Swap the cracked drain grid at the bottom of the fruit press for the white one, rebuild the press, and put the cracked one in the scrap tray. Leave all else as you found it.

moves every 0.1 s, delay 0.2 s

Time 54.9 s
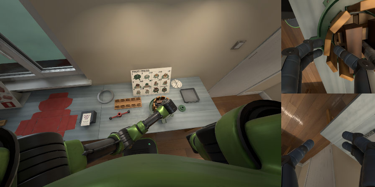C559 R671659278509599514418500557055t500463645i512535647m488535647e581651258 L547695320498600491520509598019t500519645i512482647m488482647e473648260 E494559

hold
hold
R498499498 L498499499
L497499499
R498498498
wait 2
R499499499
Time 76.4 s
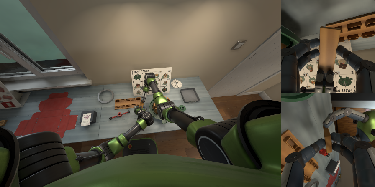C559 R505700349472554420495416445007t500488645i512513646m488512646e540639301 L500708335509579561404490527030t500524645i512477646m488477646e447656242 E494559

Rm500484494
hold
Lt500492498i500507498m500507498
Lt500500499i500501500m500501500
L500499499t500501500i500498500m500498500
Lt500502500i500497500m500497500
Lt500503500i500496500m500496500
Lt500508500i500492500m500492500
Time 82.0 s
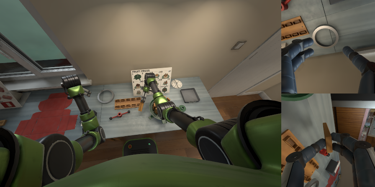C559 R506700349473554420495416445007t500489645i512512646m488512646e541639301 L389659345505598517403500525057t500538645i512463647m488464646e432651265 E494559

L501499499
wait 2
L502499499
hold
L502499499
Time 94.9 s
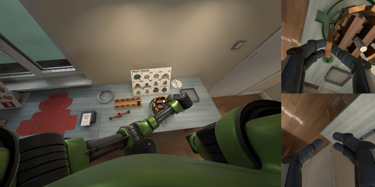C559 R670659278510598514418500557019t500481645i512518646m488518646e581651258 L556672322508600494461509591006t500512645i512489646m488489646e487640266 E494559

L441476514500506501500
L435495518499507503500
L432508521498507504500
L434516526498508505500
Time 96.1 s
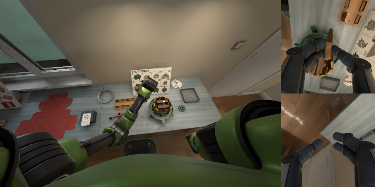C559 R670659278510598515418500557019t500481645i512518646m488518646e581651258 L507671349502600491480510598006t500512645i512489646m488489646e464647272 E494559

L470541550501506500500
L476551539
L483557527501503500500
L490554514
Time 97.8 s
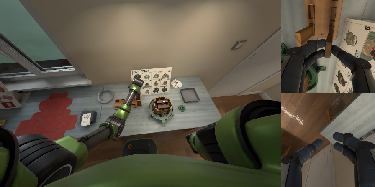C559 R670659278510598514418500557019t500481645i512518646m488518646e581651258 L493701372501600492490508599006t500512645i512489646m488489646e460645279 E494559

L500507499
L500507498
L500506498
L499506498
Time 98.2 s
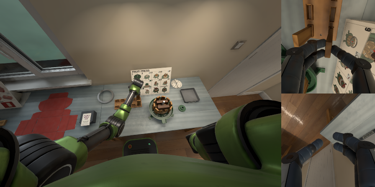C559 R670659278510598514418500557019t500481645i512518646m488518646e581651258 L493703372501600492490508599006t500512645i512489646m488489646e460645279 E494559

L498507498
L498507498
L499507499
hold
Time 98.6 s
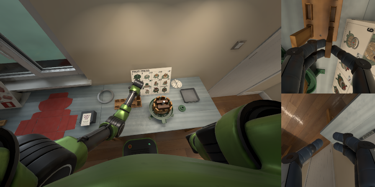C559 R670659278510598514418500557019t500481645i512518646m488518646e581651258 L493705372501600492490508599006t500512645i512489646m488489646e460645279 E494559

hold
hold
hold
Lt500486494i500513495m500512495
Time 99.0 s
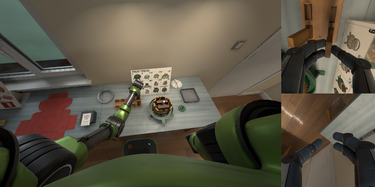C559 R670659278510598514418500557019t500481645i512518646m488518646e581651258 L493707372501600492490508599006t500512645i512489647m488489646e460645279 E494559

Lt500495498i500504498m500504498
Lt500501500i500499500m500499500
Lt500502500i500498500m500498500
L499497499t500503500i500497500m500497500
L499494498t500504500i500496500m500496500
L499485498t500511500i500489500m500489500
L500474498t500509501
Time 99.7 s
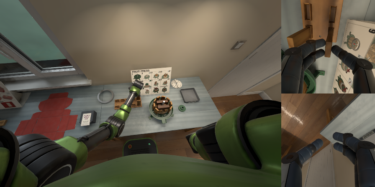C559 R670659278510598514418500557019t500481645i512518646m488518646e581651258 L493707372501600492490508599013t500516645i512486647m488486647e460645279 E494559

L503460497
L508451494
L518447486501500500500t500501500
L529448477
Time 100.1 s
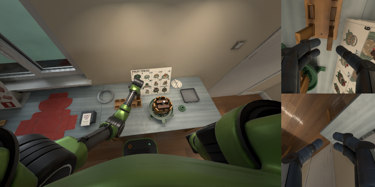C559 R671659278510598514418500557019t500481645i512518646m488518646e581651258 L494697371501600493490507599031t500525646i512476647m488476647e460645278 E494559

L540454467502500500500
L546461460502500500500
L550469458502500500500
L552475458502500500500
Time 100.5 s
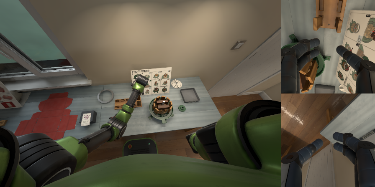C559 R671659278510598514418500557019t500481645i512518646m488518646e581651258 L505682363501600495490505599032t500525646i512476647m488476647e464646275 E494559

L555482458502500501500
L556487456503500501500
L557493455
L556499454503500500500
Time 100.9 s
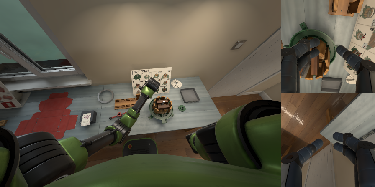C559 R670659278510598514418500557019t500481645i512518646m488518646e581651258 L521675350500600498490502599032t500525646i512476647m488476647e470646271 E494559

L555510456
L550522459502500500500
L538537468502500500500
L525547478
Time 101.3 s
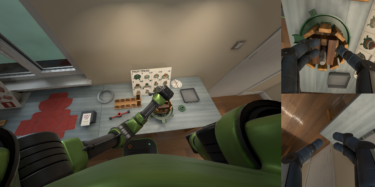C559 R670659278510598514418500557019t500481645i512518646m488518646e581651258 L539677337500600500490500599032t500525646i512476647m488476647e476645266 E494559

L512547487
L505540493
L501525497
L500513498
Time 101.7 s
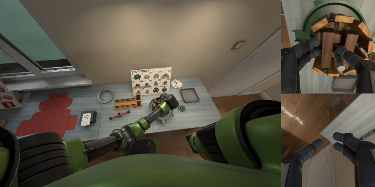C559 R670659278510598514418500557019t500481645i512518646m488518646e581651258 L545691332499600502490498599032t500525646i512476647m488476647e477646263 E494559

hold
hold
hold
hold
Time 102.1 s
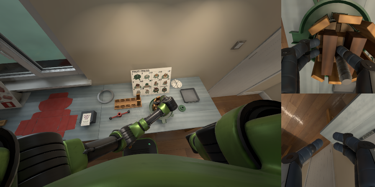C559 R670659278510598514418500557019t500481645i512518646m488518646e581651258 L545695331500600502490498599032t500525646i512476647m488476647e477646263 E494559

L499499500t500495500i500506500m500505500
L499500501500499500500
Lt500495500m500505500
Lt500499500i500506500m500505500
L499499499i500501500m500505500
Lt500494498i500505498m500504498
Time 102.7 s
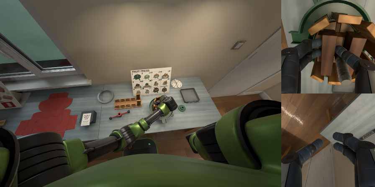C559 R670659278510598514418500557019t500481645i512518646m488518646e581651258 L545695332500600502489498599024t500521646i512480647m488480647e477646263 E494559

Lt500484494i500511496m500510496
Lt500475489i500518493m500516493
Lt500474488i500519492m500519492
Lt500476489i500520492
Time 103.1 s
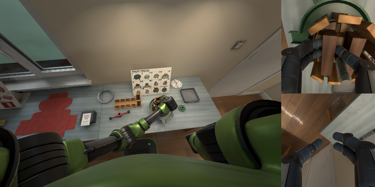C559 R670659278510598514418500557019t500481645i512518646m488518646e581651258 L545695332499600502489498599021t500520645i512482647m488482646e477646263 E494559

L499497499
L499494499
L499484499
L499472499
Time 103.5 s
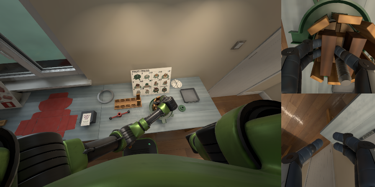C559 R670659278510598514418500557019t500481645i512518646m488518646e581651258 L545695332499600501489498599020t500519644i512482647m488482646e477646263 E494559

L499456500
L498444499
L496442496500501500500
L492449490500502500500
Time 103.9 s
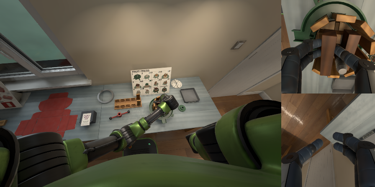C559 R670659278510598514418500557019t500481645i512518646m488518646e581651258 L545686332500600502489498599020t500519644i512482647m488482646e478645264 E494559

L483468479500505500500
L474489468500507500500
L466512460500509500500
L463527456500510500500
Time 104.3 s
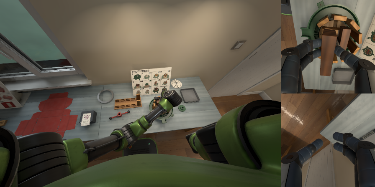C559 R670659278510598514418500557019t500481645i512518646m488518646e581651258 L543672328500600502492498600020t500519644i512482647m488482646e476647262 E494559

L462537454500511500500
L463542454500511500500
L465546456500511500500
L468550458499510500500
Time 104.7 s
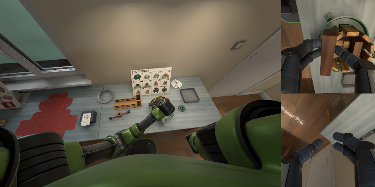C559 R670659278510598515418500557019t500481645i512518646m488518646e581651258 L532680316500600502503498600020t500519644i512482647m488482646e460653251 E494559

L472555464499508500500
L476561471499506500500
L482566481500504500500
L488568490
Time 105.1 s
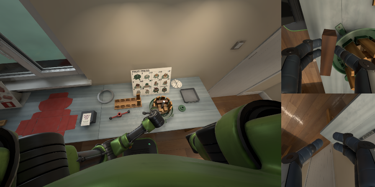C559 R670659278510598514418500557019t500481645i512518646m488518646e581651259 L522696303500600502513498599020t500519644i512482647m488482646e445656241 E494559

L493563496
L496554499
L498540499
L499527499
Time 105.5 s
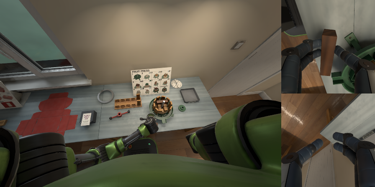C559 R671659278510598515418500557019t500481645i512518646m488518646e582651259 L519716300500600501515499599020t500519644i512482647m488482646e442656239 E494559

L499515499
hold
hold
hold
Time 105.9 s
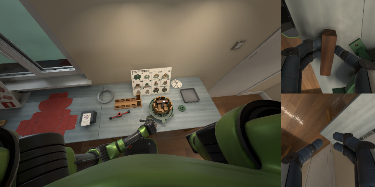C559 R670659278510598514418500557019t500481645i512518646m488518646e581651259 L519725300500600501516499599020t500519644i512482647m488482646e442656239 E494559

Lt500478490i500521491m500520492
hold
Lt500483493i500516494m500515494
L500499499t500494498i500505498m500505498
Lt500501500i500499500m500499500
Lt500502500i500498500m500498500
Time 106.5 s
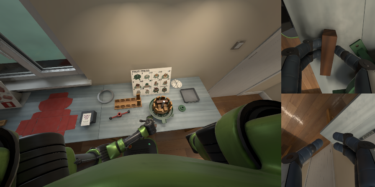C559 R670659278510598514418500557019t500481645i512518646m488518646e581651259 L519725300500600502516498599020t500519644i512482647m488481646e442656239 E494559

Lt500503500i500497500m500497500
L500497500t500503500i500497500m500497500
L500495500i500497500m500497500
L500486500i500497500
